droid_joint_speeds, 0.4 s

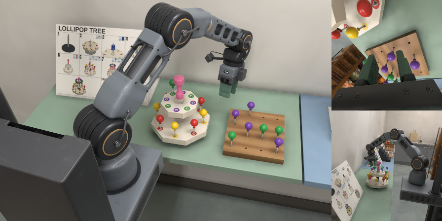R joints 27 45 80 -4 70 -101, 493 -234 148, -27 6 -96, 93 -24 -28, 39. Torso joints 536. Base. Camera -426 -391 894, 68 30 -67, 35 -94 -6

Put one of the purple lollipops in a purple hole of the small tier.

[0.20, 0.24, -0.10, 0.00, -0.11, 0.16, 0.59, 0.000, 0.000, 0.000, 0.000]
